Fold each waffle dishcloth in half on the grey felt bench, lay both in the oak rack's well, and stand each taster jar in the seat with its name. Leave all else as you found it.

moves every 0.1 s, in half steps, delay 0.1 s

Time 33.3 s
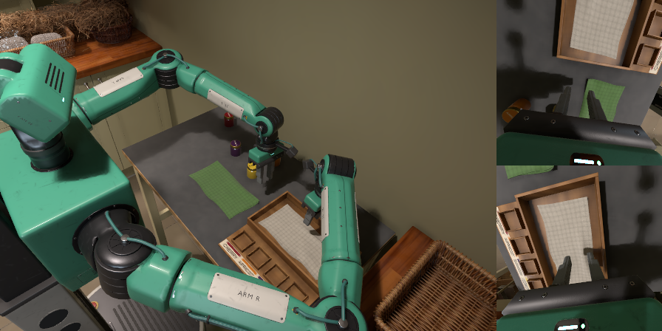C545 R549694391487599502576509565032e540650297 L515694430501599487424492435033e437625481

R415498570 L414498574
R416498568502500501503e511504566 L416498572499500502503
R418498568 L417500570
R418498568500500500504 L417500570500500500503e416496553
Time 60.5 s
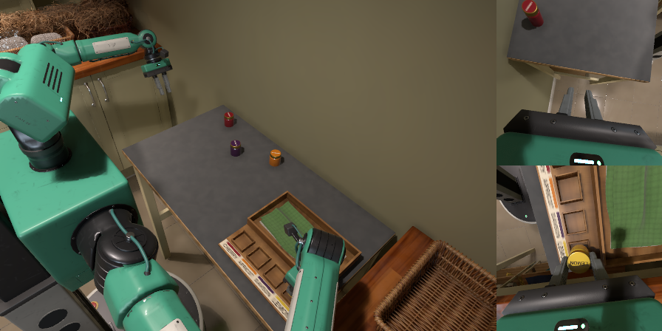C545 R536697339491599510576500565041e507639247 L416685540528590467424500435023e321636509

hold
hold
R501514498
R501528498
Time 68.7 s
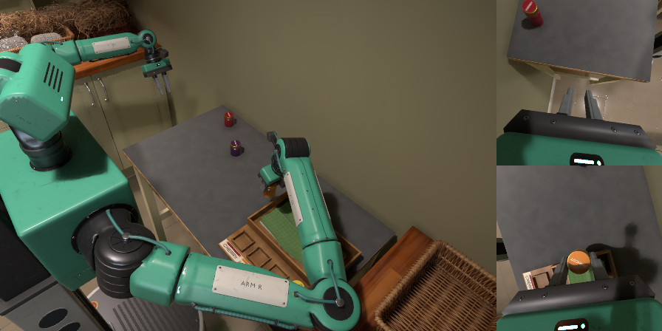C545 R520686412481594529583499556041e541655306 L416685540528590467424500435023e321636509

R481498387499490502500
R482500385500492500500e458474388
R482498385500492500500e449470390
R482500392499492502500e443470394
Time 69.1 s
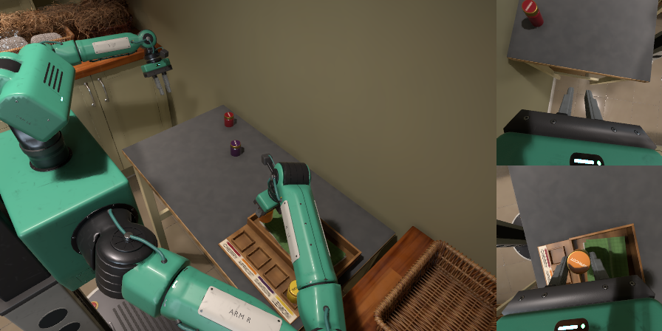C545 R516686388480594527579499561041e534652281 L416685540528590467424500435023e321636509

R483516409499492502500
R488534431
R493546462 L500498500
R498548485
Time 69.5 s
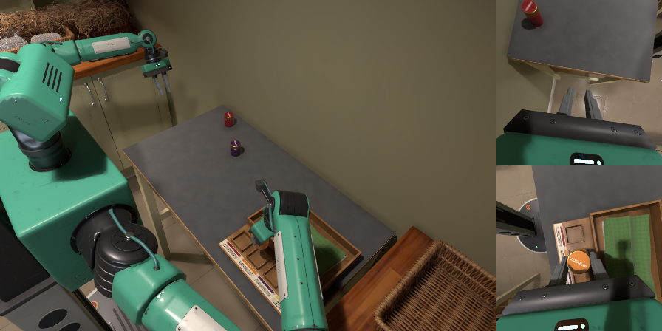C545 R513691368478594526576500565041e521646260 L416685540528590467424500435023e321636509

R499530497500498500500
hold
R499498497
hold
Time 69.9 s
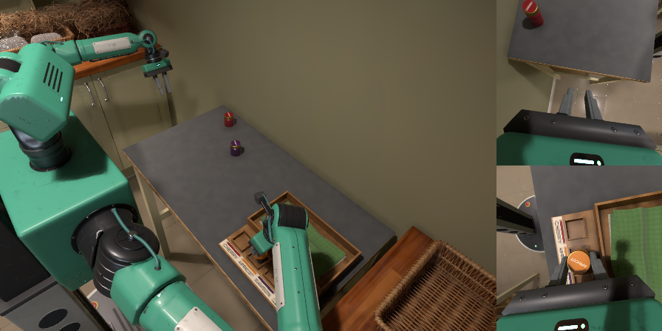C545 R513697367477594526575500566041e520646260 L416685540528590467424500435023e321636509

R499500497
R498514499
R498528499
R499532497
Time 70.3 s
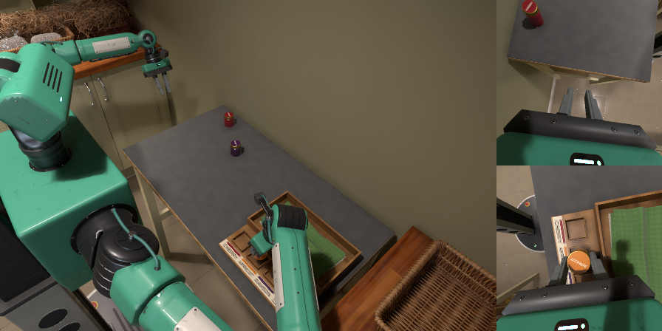C545 R513698367478594526575500566041e520646260 L416685540528590467424500435023e321636509

R499526497
R499514497
R498504499
hold
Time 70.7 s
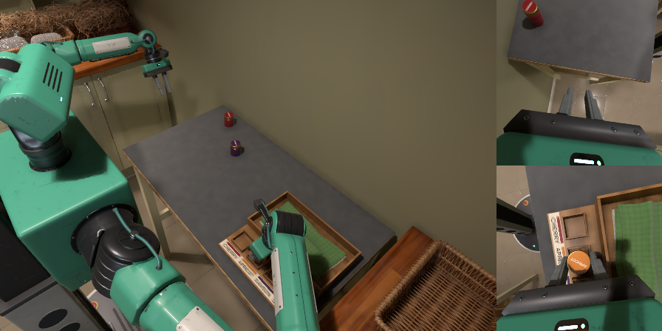C545 R513704367477594526575500566041e520647260 L416685540528590467424500435023e321636509

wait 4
R498498499
hold
hold
R500502500
R500504500
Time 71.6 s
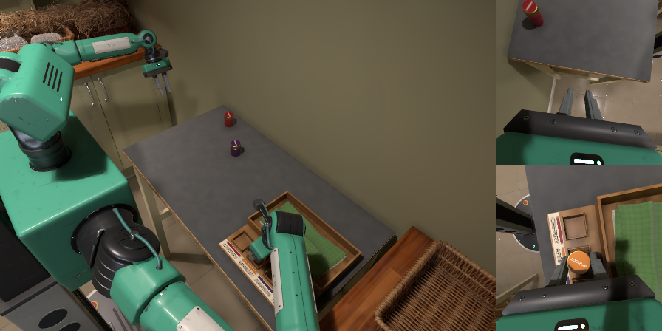C545 R512704367478594526575500566041e521648260 L416685540528590467424500435023e321636509

R498504499
hold
hold
R499504497500500500515
R499504497500500500512
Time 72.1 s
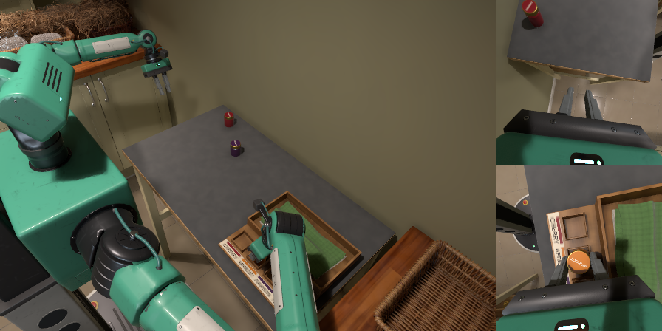C545 R512705367478594526575500566041e521648260 L416685540528590467424500435023e321636509

hold
hold
R498484499
R498458499
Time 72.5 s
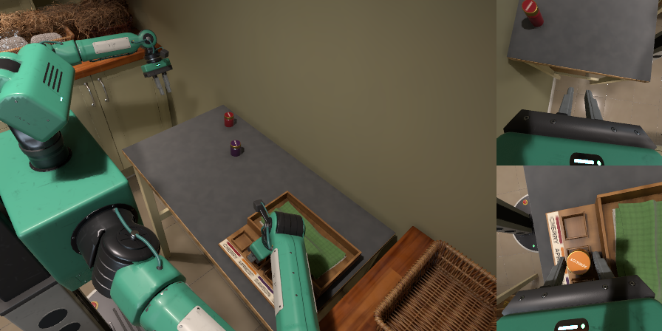C545 R512705367478594526575500566053e521648260 L416685540528590467424500435023e321636509

R499442504
R496442513
R492458537498500499500
R487480567497500497500e555526584
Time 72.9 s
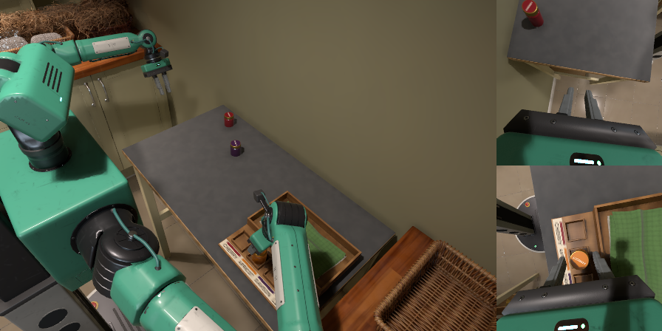C545 R512695369478594526575500566053e522647261 L416685540528590467424500435023e321636509

R485496588497500497505e563528608
R482500597497500497500e560532617
R480500596497500497500e550530621
R480500596497500495500
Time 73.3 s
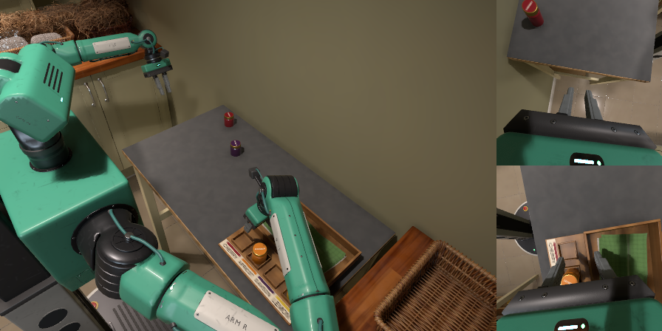C545 R509693389480595523575500566058e537655289 L416685540528590467424500435023e321636509

R482502597497500495500
R481502599497500497500
R481500599497500497500
R480500596497500495500
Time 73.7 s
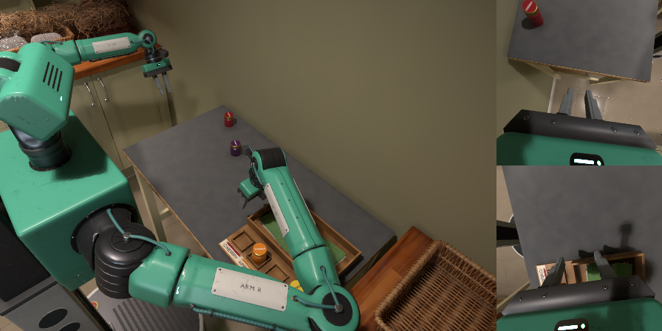C545 R505693408482596520575500566058e541658309 L416685540528590467424500435023e321636509

R480500596497500495504
R482500597497500495500
R483500595497500497500e490490606
R482498597499500497500e484486604
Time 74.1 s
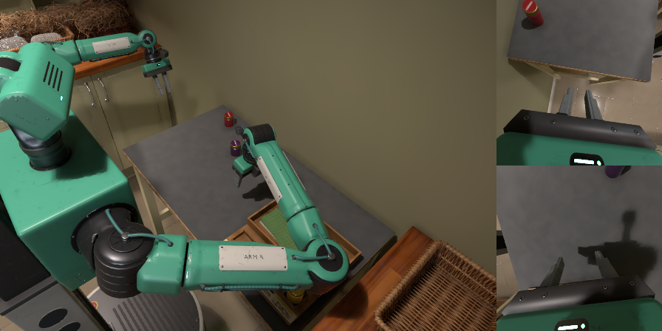C545 R501693430485597517575500566062e541659335 L416685540528590467424500435023e321636509

R482500597499500496500e476492604
R482500597497500495500
R483500595497500495500
R484500598497500495500
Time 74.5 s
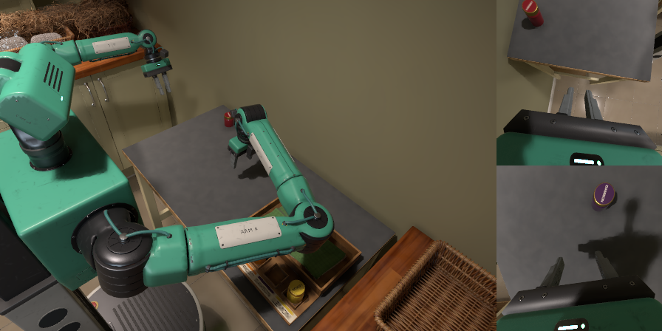C545 R497694452487598514575501566062e537656358 L416685540528590467424500435023e321636509

R485500596499502496504
R483500593499500497500
R486498584499500497500
R488498563499500497500
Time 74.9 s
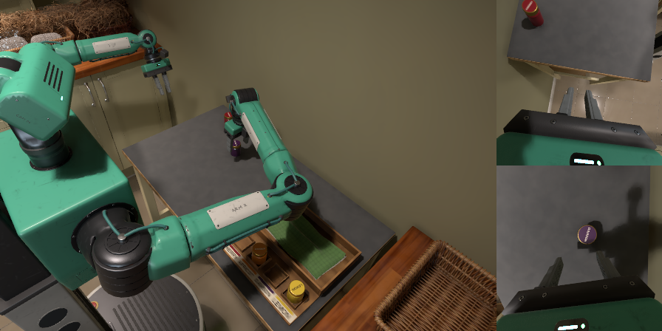C545 R493694473490599511575501566066e527654378 L416685540528590467424500435023e321636509

R494498538
R500498515
R502498501503500499503
hold
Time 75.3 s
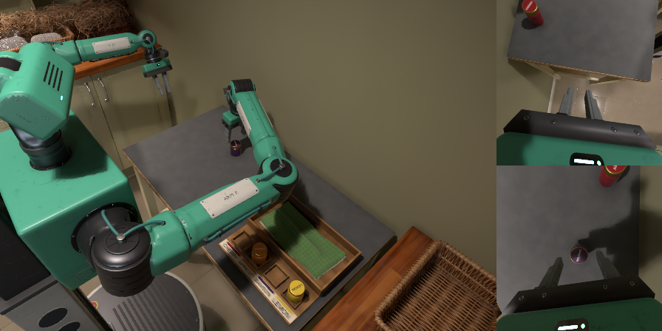C545 R491694483491599510575501566066e520652387 L416685540528590467424500435023e321636509

R499498496500500500495
hold
R501498498
hold
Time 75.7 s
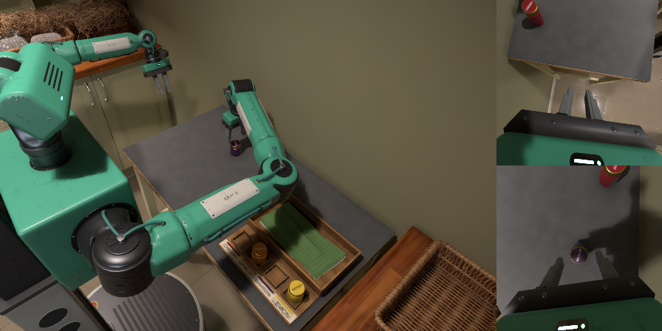C545 R491694483491599510575500566064e520652387 L416685540528590467424500435023e321636509

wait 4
R499498496
hold
hold
R501498496
hold
R499502496502500501503
